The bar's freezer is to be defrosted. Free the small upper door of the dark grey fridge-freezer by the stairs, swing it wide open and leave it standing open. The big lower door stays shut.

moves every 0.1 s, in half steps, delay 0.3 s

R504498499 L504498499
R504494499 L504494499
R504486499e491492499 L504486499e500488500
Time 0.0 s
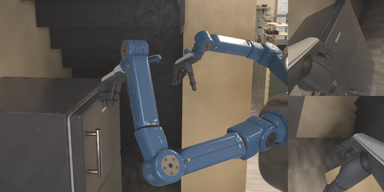C514 R554619765500600500442500582136t521485675i530648677m506649678r482650673l460647646e674582785 L477611634500600500558500418136t521515675i530352677m506351678r482350673l460353646e515642555

R506476498e493480498 L506474498e500478500
R506464498e493468498 L506464500e500468500
R506456500e492462496 L506456500e500458500
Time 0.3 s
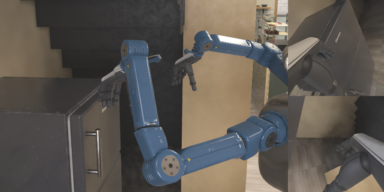C514 R554618765500600500442500582136t521485675i530648677m506649678r482650673l460647646e674582785 L477611634500600500558500418136t521515675i530352677m506351678r482350673l460353646e515642555

R504444501e490456495 L504444501e499446498
R504444499e490456495 L504442499e499444498
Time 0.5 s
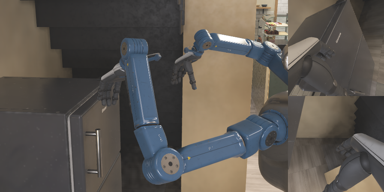C514 R554616764500600500442500582136t521485675i530648677m506649678r482650673l460647646e674580785 L477608634500600500558500418136t521515675i530352677m506351678r482350673l460353646e515640555

R504448499e491458497 L504448499e499450498
R504454499e491460499 L504454499e500456500
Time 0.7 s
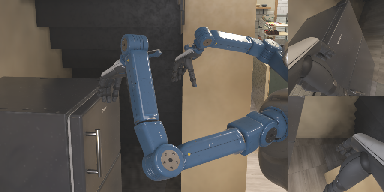C514 R554612764500600500442500582136t521485675i530648677m506649678r482650673l460647646e674576785 L477604634500600500558500418136t521515675i530352677m506351678r482350673l460353646e515636555

R504454499e491458499 L504454499e500456500
R504454499e491458499 L506452500e500454500
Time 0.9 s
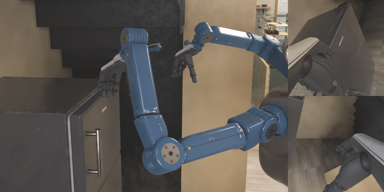C514 R554607765500600500442500582136t521485675i530648677m506649678r482650673l460647646e674571785 L477599634500600500558500418136t521515675i530352677m506351678r482350673l460353646e515630555

R504452501e491456499 L506450500e500454500
R506450500e491456499 L506450498e500452500
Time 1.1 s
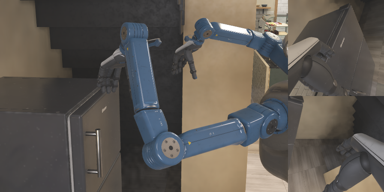C514 R554602764500600500442500582136t521485675i530648677m506649678r482650673l460647646e674567785 L477594634500600500558500418136t521515675i530352677m506351678r482350673l460353646e516626555

R506448498e492454496 L506448498e500452500
R506452498e491458497 L506452498e500454500
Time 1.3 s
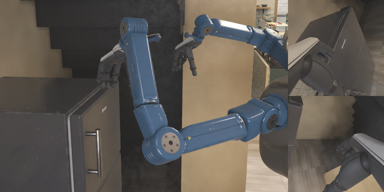C514 R554597764500600500442500582136t521485675i530648677m506649678r482650673l460647646e674562785 L477590634500600500558500418136t521515675i530352677m506351678r482350673l460353646e516621555

R504454499e491458497 L504452499e500454500
R504454499e491458499 L504452499e500454500
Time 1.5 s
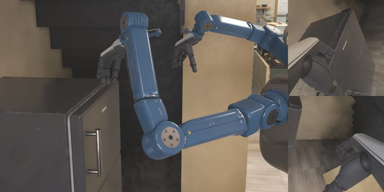C514 R554593765500600500442500582136t521485675i530648677m506649678r482650673l460647646e674558785 L477585634500600500558500418136t521515675i530352677m506351678r482350673l460353646e516616555

R504452499e491456497 L504452501e500454500
R504454499e491458497 L506454500e500454500
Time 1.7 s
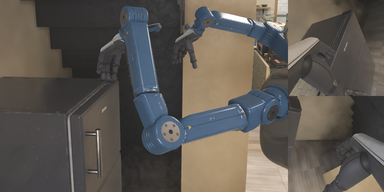C514 R554588764500600500442500582136t521485675i530648677m506649678r482650673l460647646e674553785 L477580634500600500558500418136t521515675i530352677m506351678r482350673l460353646e515612555

R504454501e491460499 L506454500e500456500
R506452500e491458499 L506450498e500452500
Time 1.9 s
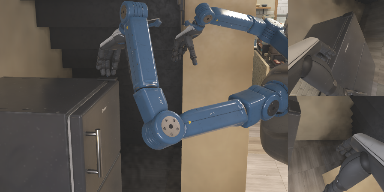C514 R554584764500600500442500582136t521485675i530648677m506649678r482650673l460647646e674548785 L477576634500600500558500418136t521515675i530352677m506351678r482350673l460353646e516607555

R506450498e491456499 L504448499e500452500
R506448498e491454497 L504448499e500450500
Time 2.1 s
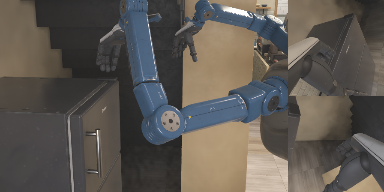C514 R554579764500600500442500582136t521485675i530648677m506649678r482650673l460647646e674544785 L477571634500600500558500418136t521515675i530352677m506351678r482350673l460353646e516603555

R504452499e491456497 L504452499e500454500
R504458499e491460499 L506460498e500462500
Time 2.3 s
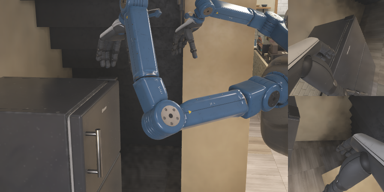C514 R554575765500600500442500582136t521485675i530648677m506649678r482650673l460647646e674539785 L477567634500600500558500418136t521515675i530352677m506351678r482350673l460353646e516598555

R504470499e490470501 L506470500e501472502
R506482498e492484500 L504482501
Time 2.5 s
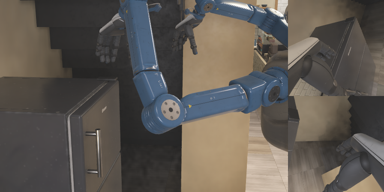C514 R554570764500600500442500582136t521485675i530648677m506649678r482650673l460647646e674534785 L477562634500600500558500418136t521515675i530352677m506351678r482350673l460353646e515593555

hold
L504496499
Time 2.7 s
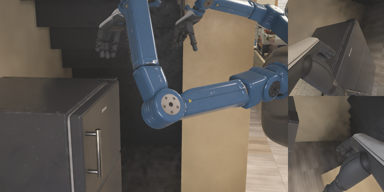C514 R554565764500600500442500582136t521485675i530648677m506649678r482650673l460647646e674530785 L477558634500600500558500418136t521515675i530352677m506351678r482350673l460353646e516589555

hold
hold
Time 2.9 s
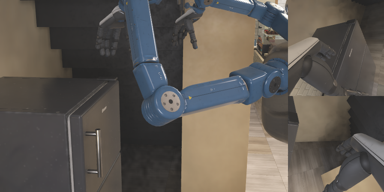C514 R554564764500600500442500582136t521485675i530648677m506649678r482650673l460647646e674527785 L477556634500600500558500418136t521515675i530352677m506351678r482350673l460353646e515587556

hold
R522494510 L506510486499506509500t500497501i500503501m500503500r500503500l500502501
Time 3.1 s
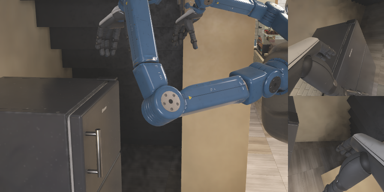C514 R554564764500600500442500582136t521485675i530648677m506649678r482650673l460647646e674528785 L477556634500600500558500418136t521515675i530352677m506351678r482350673l460353646e515587555

R539494524 L504528474497512518500t500494501i500506501m500507500r500507500l500505503
R550496535 L503552463494516527500t500491501i500509501m500510500r500510500l500507504e509590508
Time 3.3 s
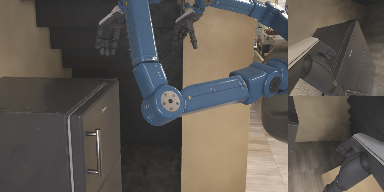C514 R554564764500600500442500582136t521485675i530648677m506649678r482650673l460647646e674527785 L477556634500600500558500418136t521515675i530352677m506351678r482350673l460353646e515587555

R550500535 L503564457493520531500t500490500i500510500m500511500r500510500l500506503e522598495
R550500535 L504574453492522534500t500490500i500510500m500511500r500510500l501507503e534610489
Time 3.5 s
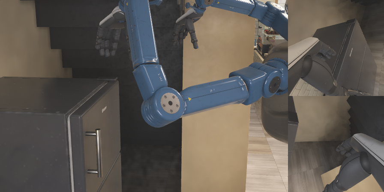C514 R556563766500600500442500582136t521485675i530648677m506649678r482650673l460647646e675527786 L477558633497600499556501417136t521514676i530353677m506352678r482352673l460354647e515589556

R551498530 L507580450492522534500t500489500i500510500m500511500r500511500l501506503e538620501
R549494531 L506584452489522533500t500489500i500510500m500510500r500511500l500506502e543624510
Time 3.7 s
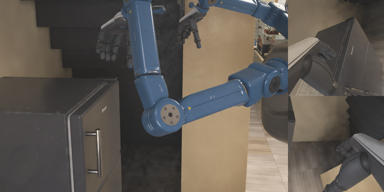C514 R560563769500600500442500582136t521485675i530648677m506649678r482650673l460647646e680528788 L476563629487599498551505414127t522508677i530360678m506359678r482359673l460359649e516598557

R548496533 L505592456489522533500t500489500i500511500m500510500r500511500l499506502e551628516
R549498537 L505600461489522533500t500489500i500511500m500511500r500511500l500509502e566634517
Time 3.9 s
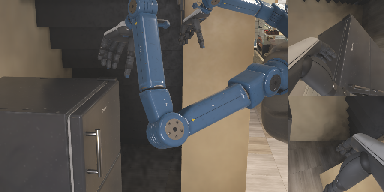C514 R565564773500600500442500582136t521485675i530648677m506649678r482650673l460647646e684529790 L475571624474597498543509410113t522501677i530367678m506366678r482365673l461366652e519609556

R553498536 L505604463492522534500t500489500i500511500m500511500r500511500l500510501e580638521
R556500533 L505610469492522534500t500489500i500511500m500511500r500511500l500510501
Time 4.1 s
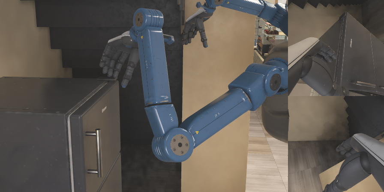C514 R569563776500600500442500582136t521485675i530648677m506649678r482650673l460647646e689530792 L475579619463593498535511407100t522494677i530373678m506373678r482372673l461369653e523622557

R556498531 L505612475491522532500t500490500i500511500m500511500r500511500l500510500
R554496532 L502614480490522530500t500490500i500511500m500511500r500511500l500510500
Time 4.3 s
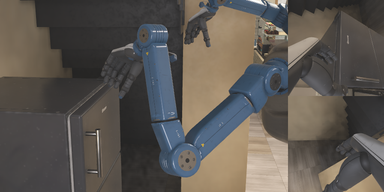C514 R574563779500600500442500582136t521485675i530648677m506649678r482650673l460647646e694531794 L474590616452587498526513404086t522488677i530380678m506380678r482379673l461375655e530636559

R552498532 L501616483490520530500t500491500i500505500m500505500r500505500l500511500
R552500532 L497620490492520530500t500498500i500505500m500505500r500505500l500504500
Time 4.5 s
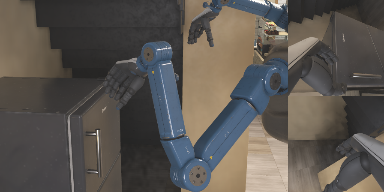C514 R579564783500600500442500582136t521485675i530648677m506649678r482650673l460647646e700532796 L474600613441581501517513402072t521481677i530387678m506387678r482386673l461382655e539651562

R550498535 L495620497493518531500t500498500m500503500r500503500l500504500
R552498538 L492618507492518530500t500501500i500501500m500501500e623578552
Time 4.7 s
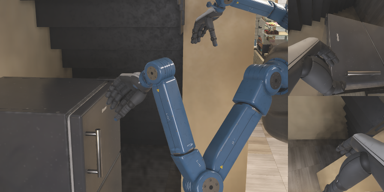C514 R584563786500600500442500582136t521485675i530648677m506649678r482650673l460647646e705533797 L473612611433574504508512401060t521475677i530394678m506394678r482393673l461389655e551663565

R551498537 L489616512492518530500t500493499i500504499m500501499e611562556
R552500534 L482606516493518525500t500499500i500501500m500501500e589546550
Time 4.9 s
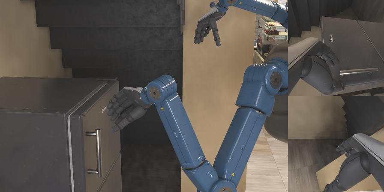C514 R589564789500600500442500582136t521485675i530648677m506649678r482650673l460647646e710535798 L472624611426566507500510400056t522473677i530396678m506395678r482395673l461392655e564674568

R553500530 L474594517494516523500t500498500i500502500m500501500e567532540
R549498524 L467576514496512520500t500493499i500503499m500503500e537520532
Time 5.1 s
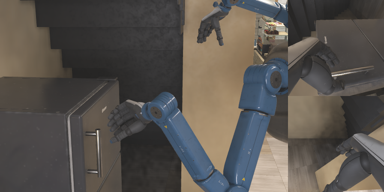C514 R594564793500600500442500582136t521485675i530648677m506649678r482650673l460647646e715536799 L470635612419558510493507400054t522472677i530397678m506396678r482397673l461394655e577682573

R540494521 L462560514497510518500t500499500i500499500m500500501e516512524
R526494515 L460542512497508511500t500501500m500500501e495504518
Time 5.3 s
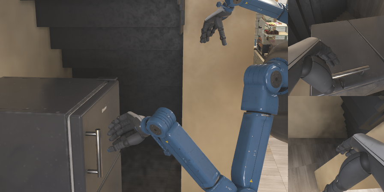C514 R599564797500600500442500582136t521485675i530648677m506649678r482650673l460647646e720538800 L468646614415551514486504401050t522469676i530399678m506397678r482397673l461394655e588687578

L458530513m500499500
L459522511
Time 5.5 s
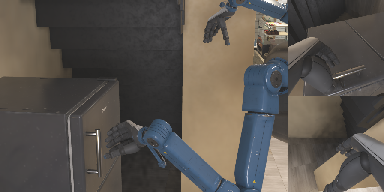C514 R603564799500600500442500582136t521485675i530648677m506649678r482650673l460647646e725539800 L464653615412545517482502402046t522466676i530401677m506399678r482397673l461394655e593690582

L463518509500500500500
L471512507
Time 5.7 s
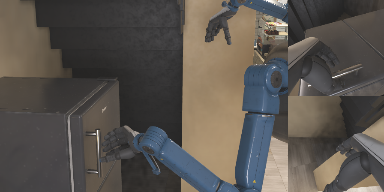C514 R605563801500600500442500582136t521485675i530648677m506649678r482650673l460647646e727540800 L460657617411542519479500402049t521468676i530398678m506398679r482397673l461394655e593691583

L478506503
L490500501
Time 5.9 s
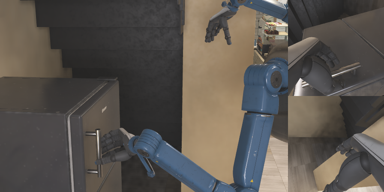C514 R605564801500600500442500582136t521485675i530648677m506649678r482650673l460647646e727540800 L455660618411542519479500402050t521469676i530398678m506398678r482397673l461394655e591690584

L498498501
hold
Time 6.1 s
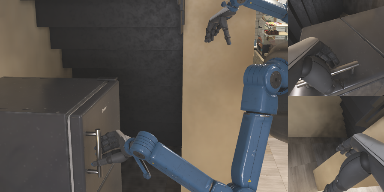C514 R605564801500600500442500582136t521485675i530648677m506649678r482650673l460647646e727540800 L452662619411542519479500402050t521469676i530398678m506398678r482397673l461394655e589690585

hold
hold
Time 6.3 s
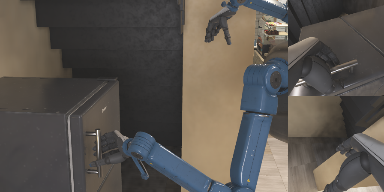C514 R605564801500600500442500582136t521485675i530648677m506649678r482650673l460647646e727540800 L451662619411542519479500402050t521469676i530398678m506398678r482397673l461394655e588690585

hold
hold
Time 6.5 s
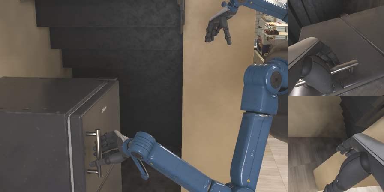C514 R605563801500600500442500582136t521485675i530648677m506649678r482650673l460647646e727540800 L451662619411542519479500402050t521469676i530398678m506398678r482397673l461394655e588690585

R508496498 L506494498
L508492498
hold
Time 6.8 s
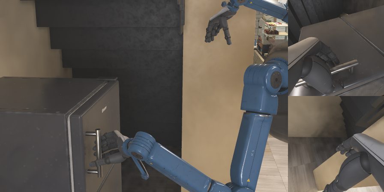C514 R605564801500600500442500582136t521485675i530648677m506649678r482650673l460647646e727539800 L450662619411542519479500402050t521469676i530398678m506398678r482397673l461394655e588690585

hold
hold
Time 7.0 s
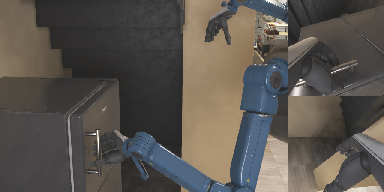C514 R605564801500600500442500582136t521485675i530648677m506649678r482650673l460647646e727539800 L450662619411542519479500402050t521469676i530398678m506398678r482397673l461394655e588690585

hold
Lt500499500i500502500m500502500r500502500l500502500
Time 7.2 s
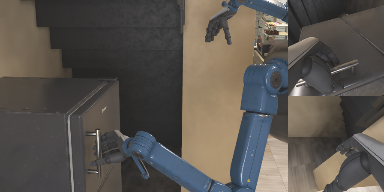C514 R605563801500600500442500582136t521485675i530648677m506649678r482650673l460647646e728539800 L451661619411542519479500402050t521469676i530398678m506398678r482397673l461394655e588690585

Lt500496500i500505500m500505500r500505500l500505500
hold
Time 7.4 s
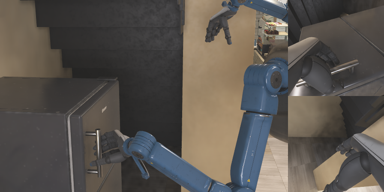C514 R605563801500600500442500582136t521485675i530648677m506649678r482650673l460647646e728539800 L451661619411542519479500402050t521469676i530398678m506398678r482397673l461394655e588690585

Lt500496500i500505500m500505500r500505500l500505500
Lt500497500i500505500m500505500r500505500l500505500
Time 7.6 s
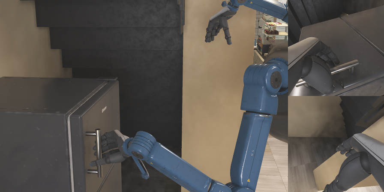C514 R605563801500600500442500582136t521485675i530648677m506649678r482650673l460647646e728539800 L451662619411542519479500402049t521469676i530399678m506399678r482398673l461395655e588690585

Lt500497500i500505500m500505500r500505500l500505500
Lt500497500i500505500m500505500r500505500l500505500
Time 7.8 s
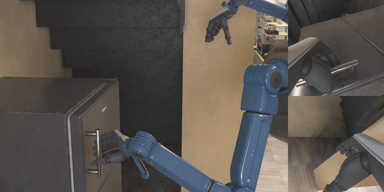C514 R605563801500600500442500582136t521485675i530648677m506649678r482650673l460647646e728539800 L451661619411542519479500402042t522466676i530402678m506402678r482401673l461399655e588690585

Lt500497500i500505500m500505500r500505500l500505500
Lt500497500i500505500m500505500r500505500l500505500
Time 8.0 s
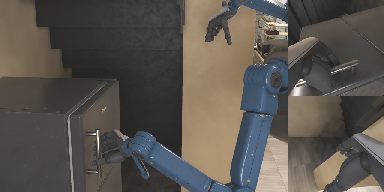C514 R605563801500600500442500582136t521485675i530648677m506649678r482650673l460647646e728539800 L451661619411542519479500402038t522464676i530406678m506406678r482405673l461402655e588690585

Lt500496500i500505500m500505500r500505500l500505500
Lt499496500i500505500m500505500r500505500l500505500
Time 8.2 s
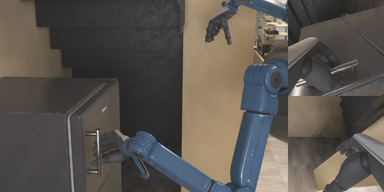C514 R605563801500600500442500582136t521485675i530648677m506649678r482650673l460647646e728539800 L451661619411542519479500402033t522463676i530409678m506409678r482408673l461405655e588690585

Lt499496500i500505500m500505500r500505500l500505500
Lt500496500i500506500m500505500r500505500l500505500
